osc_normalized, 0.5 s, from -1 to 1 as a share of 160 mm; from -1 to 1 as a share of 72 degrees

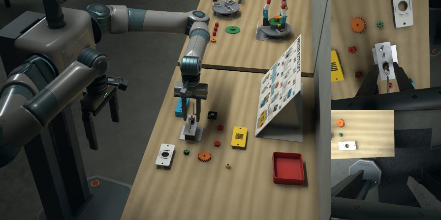R 396 -301 363, 0 0 -100, 0 -100 0, 128. L 507 167 85, 0 0 -100, -98 -19 0, 42. Base. Camera 1051 -1222 1333, -34 70 -63, 92 40 -5

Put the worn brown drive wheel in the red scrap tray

[0.000, 0.000, 0.000, 0.000, 0.000, 0.000, -1.00, -0.002, 0.002, -0.039, -0.001, 0.000, 0.007, 0.88, 0.000, 0.000, 0.000]
